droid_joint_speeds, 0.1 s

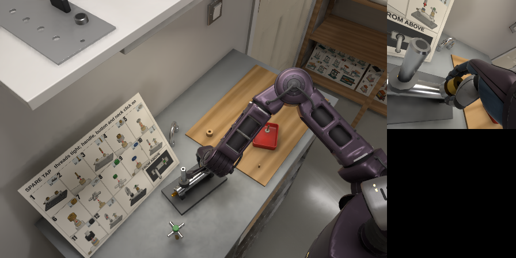R joints 115 15 -128 109 -106 77 -47, 501 -55 83, -1 1 -100, 79 -61 -1, 27, tips 4 20 103, 22 58 105, 7 61 105, -8 34 50, -18 33 45. Torso joints 692. Base. Camera 193 365 965, 39 -47 -79, -78 -63 -1

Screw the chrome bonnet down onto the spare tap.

[0.16, -0.70, -0.48, -0.87, 1.46, 0.08, 0.76, 0.88, 0.013, 0.003, 0.002, 0.000, 0.000, 0.000, 0.000, 0.000, 0.000, 0.001, -0.001, -0.011, 0.000, 0.000, 0.000, -0.005, 0.000, 0.000, 0.00]
